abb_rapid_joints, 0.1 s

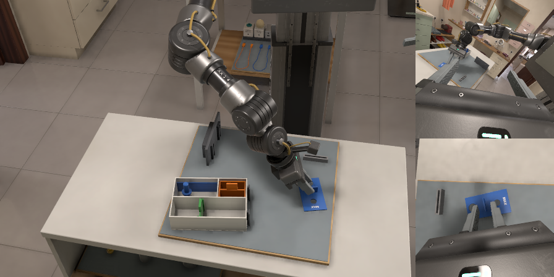R joints 76 15 -100 66 -49 15 -133, 587 -32 897, -5 52 -85, 99 10 0, 27. L joints 0 56 6 127 -48 33 -105, 391 235 1145, 19 -98 -7, -94 -20 27, 110. Torso joints 829. Camera 1471 -172 1918, -72 -9 -69, -6 100 -6
T_ROB_R: MoveAbsJ [76.2,14.9,-100.0,66.3,-49.4,15.3,-132.5], vmax, fine, tool0;
T_ROB_R: g_MoveTo 26.6;
T_ROB_L: MoveAbsJ [-0.4,56.0,6.1,126.7,-47.6,32.9,-105.5], vmax, fine, tool0;
T_ROB_L: g_MoveTo 110.0;
Set_torso [828.8];

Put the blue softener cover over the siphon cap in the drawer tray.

T_ROB_R: MoveAbsJ [75.0,13.6,-100.5,64.6,-48.3,14.8,-133.0], vmax, fine, tool0;
